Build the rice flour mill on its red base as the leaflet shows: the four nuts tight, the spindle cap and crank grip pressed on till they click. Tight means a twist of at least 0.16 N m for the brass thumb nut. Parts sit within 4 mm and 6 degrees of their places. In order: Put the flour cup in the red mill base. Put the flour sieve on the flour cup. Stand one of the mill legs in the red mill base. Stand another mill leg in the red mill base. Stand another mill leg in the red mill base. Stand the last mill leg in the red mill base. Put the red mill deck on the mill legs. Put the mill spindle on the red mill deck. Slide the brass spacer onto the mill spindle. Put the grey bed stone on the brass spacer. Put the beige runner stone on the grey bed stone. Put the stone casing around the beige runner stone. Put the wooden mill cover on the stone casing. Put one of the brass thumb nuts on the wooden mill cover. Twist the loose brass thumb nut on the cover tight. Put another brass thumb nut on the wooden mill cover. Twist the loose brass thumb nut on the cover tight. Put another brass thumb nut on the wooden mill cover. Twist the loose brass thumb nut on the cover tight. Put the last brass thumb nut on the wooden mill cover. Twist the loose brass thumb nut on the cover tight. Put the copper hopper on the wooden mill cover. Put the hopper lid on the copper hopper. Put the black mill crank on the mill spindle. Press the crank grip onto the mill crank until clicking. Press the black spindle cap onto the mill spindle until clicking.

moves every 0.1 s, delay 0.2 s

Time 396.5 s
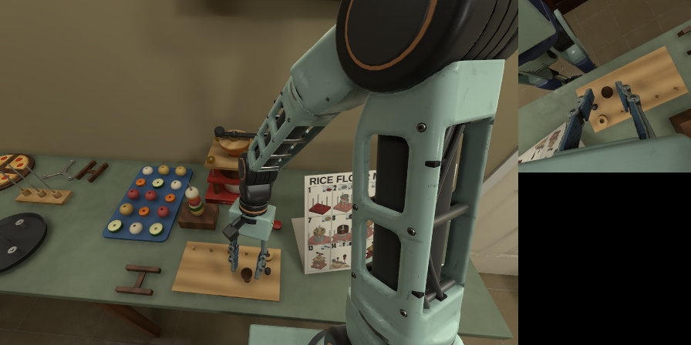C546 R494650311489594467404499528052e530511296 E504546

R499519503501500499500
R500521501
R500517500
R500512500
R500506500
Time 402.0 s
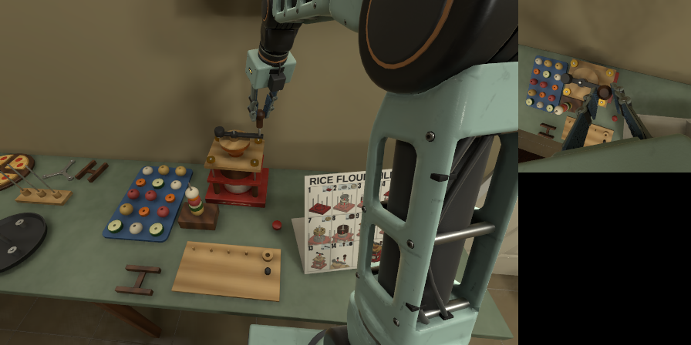C546 R503590396486594530591501541029e532509291 E504546

R500510500
R500510500
R500510500500500501500
R501508500500500503500
R502507499500500505500
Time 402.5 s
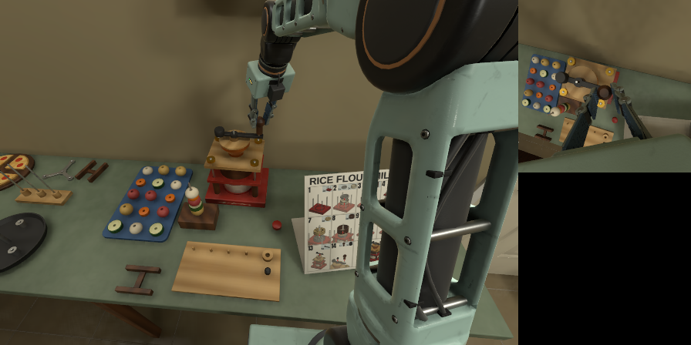C546 R503596396485594530591501541029e532509292 E504546

R502506499501500506500
R502506500501500506500
R502506500500500505500
R502507500500500505500
R502508500500500504500
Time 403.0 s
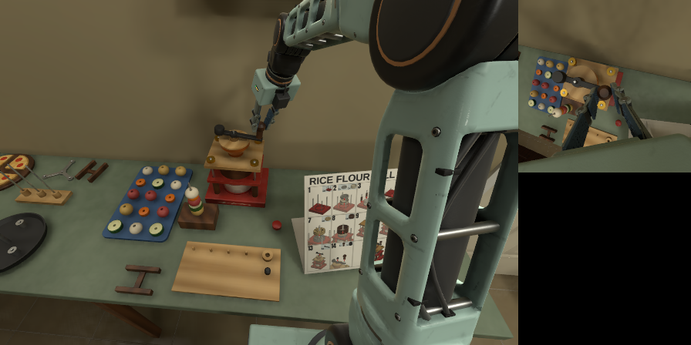C546 R504600396477592532591508541029e535509292 E504546

R502508500500500503500
R500507500500500502500
hold
hold
R497502500499500497500
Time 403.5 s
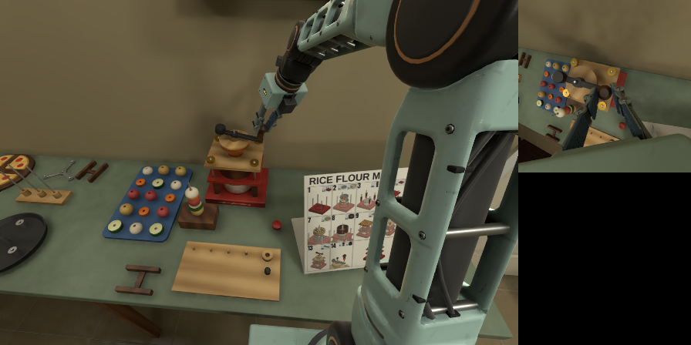C546 R505601396470590533590515542029e537509292 E504546

R496500500499500494500
R495497500498500492500
R497495501499500492500
R497494501499500492500
R497493500499500493500
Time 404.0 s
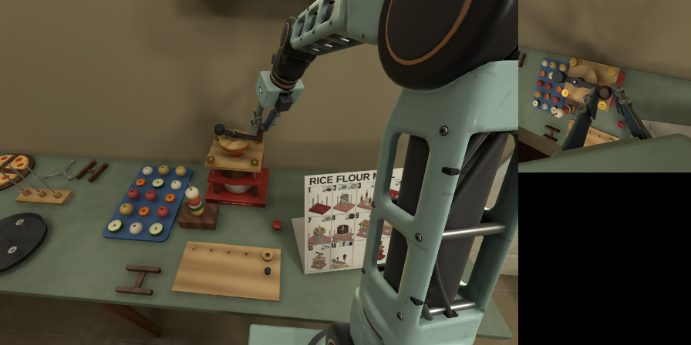C546 R504600395476592532591510541029e535509292 E504546

R498493501500500495500
R499492501
R500493500
hold
hold
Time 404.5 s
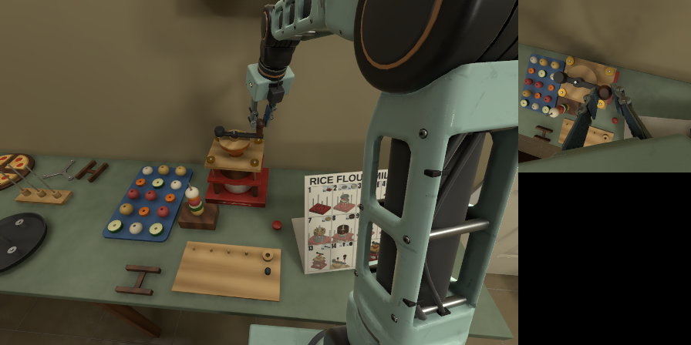C546 R503597396486594530591500541029e532509292 E504546

hold
R500502500
R500505500500500500518
R500504499
hold
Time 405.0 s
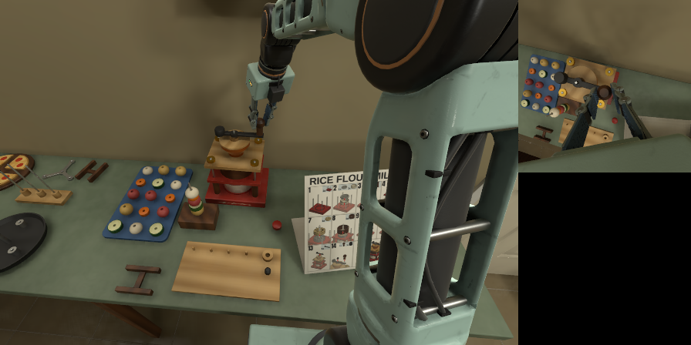C546 R503597396486594531591500541029e532509292 E504546

hold
hold
hold
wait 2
R500491500
R500480500
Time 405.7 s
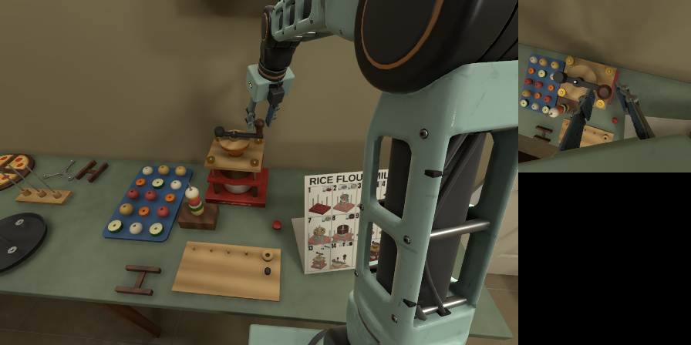C546 R503598395486594531591500541047e532509292 E504546

R500473498500498500500
R499474495500495500500
R498483487500489500500
R497494476500481499491
R497501466500473499500
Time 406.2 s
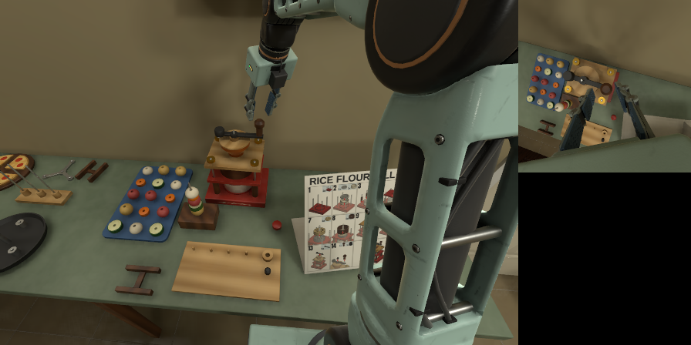C546 R502586394484594530589500546047e532508289 E504546

R496505460500467499500
R497510459500464499500
R498514459500463498500
R499518462500463498500
R500521464499463498500
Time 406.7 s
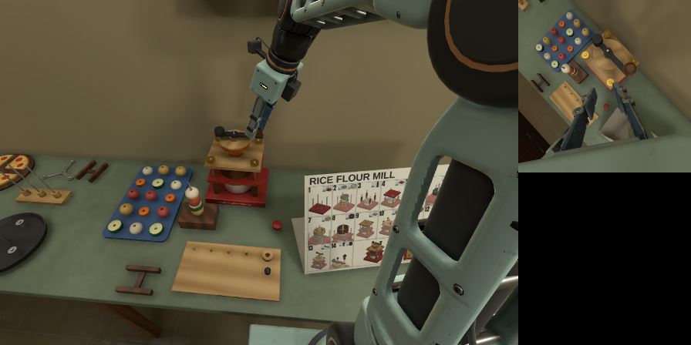C546 R501589374472594518549497587038e536504279 E504546

R501524466499463498500
R501526466500462499500
R501527467500463499500
R502527466500462498500
R502526467500463498500
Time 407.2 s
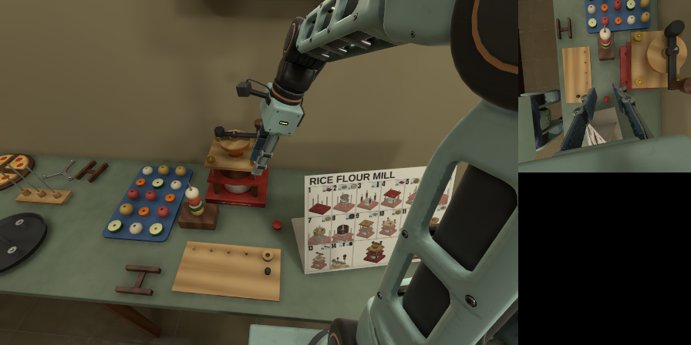C546 R501602354470595498481496598038e537503276 E504546

R502527467500463498500
R502528467501463498500
R502529467501464498500
R503536466500465498500
R505545466500467499500e494504514
